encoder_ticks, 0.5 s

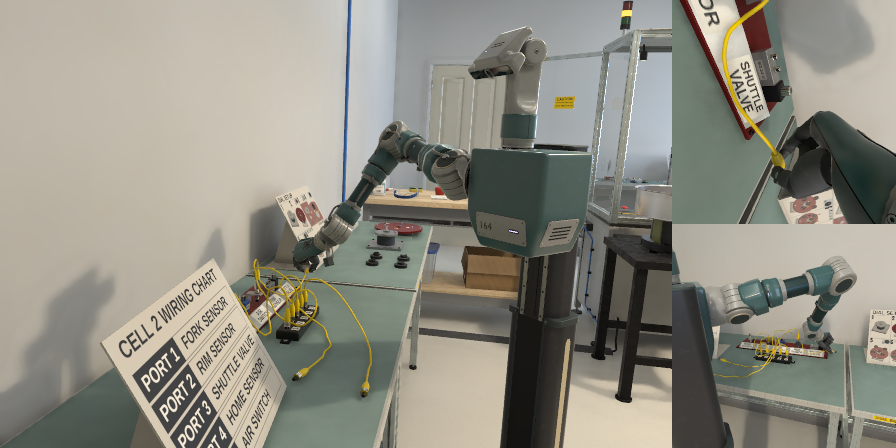R joints 47 111 -101 107 13 -51 78, 185 -684 66, -39 -51 -77, 80 -60 -1, 2, tips 15 35 123, 16 60 124, 7 45 63, -10 43 56, -22 42 51. Torso joints 738. Base. Camera 1014 788 535, -53 -83 -18, -85 53 3
2583,3309,898,3271,2197,1471,2936,2,15,35,123,16,60,124,7,45,63,-10,43,56,-22,42,51,738,0,0,2048

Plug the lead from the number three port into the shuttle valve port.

2543,3410,1022,3150,2737,1805,2772,0,17,50,118,19,44,118,7,45,63,-10,43,56,-21,41,51,738,0,0,2048
